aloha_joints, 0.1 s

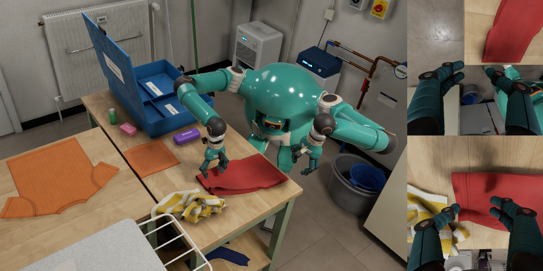R joints 132 55 -86 84 106 -89 -95, 579 -108 865, 0 0 -100, -88 47 0, 54, tips 0 -36 146, 12 35 147, -12 35 147. L joints 118 76 -52 102 -65 107 -57, 477 205 962, -9 -16 -98, -46 -87 18, 39, tips 0 28 146, 12 -28 147, -12 -28 147. Torso joints 305. Base. Camera 1546 273 1925, -70 -31 -64, -44 90 4
[2.056, 1.332, -0.903, 1.778, -1.134, 1.872, -0.991, 0.31, 0.000, 0.028, 0.146, 0.012, -0.028, 0.147, -0.012, -0.028, 0.147, 2.307, 0.954, -1.496, 1.461, 1.845, -1.560, -1.656, 0.43, 0.000, -0.036, 0.146, 0.012, 0.035, 0.147, -0.012, 0.035, 0.147, 0.305, 0.000, 0.000, 0.000]

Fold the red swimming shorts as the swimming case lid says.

[2.056, 1.332, -0.903, 1.778, -1.134, 1.872, -0.992, 0.30, 0.000, 0.028, 0.146, 0.012, -0.028, 0.147, -0.012, -0.028, 0.147, 2.302, 0.952, -1.497, 1.461, 1.841, -1.555, -1.656, 0.43, 0.000, -0.036, 0.146, 0.012, 0.035, 0.147, -0.012, 0.035, 0.147, 0.305, 0.000, 0.000, 0.000]
